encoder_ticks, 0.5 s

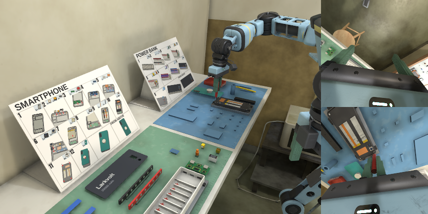R joints 114 60 -106 108 -92 77 -98, 460 -320 918, 0 1 -100, 55 83 1, 11. L joints 124 93 -90 138 -81 99 -119, 290 390 1041, 0 0 -100, -25 97 0, 110. Torso joints 455. Base. Camera 529 855 1418, 16 -87 -46, -98 -17 0
3344,2730,843,3280,996,2921,931,11,3456,3107,1022,3621,1131,3178,691,110,455,0,0,2048

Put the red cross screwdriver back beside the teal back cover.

3334,2731,847,3280,991,2920,1417,4,3456,3105,1022,3620,1131,3178,692,110,455,0,0,2048
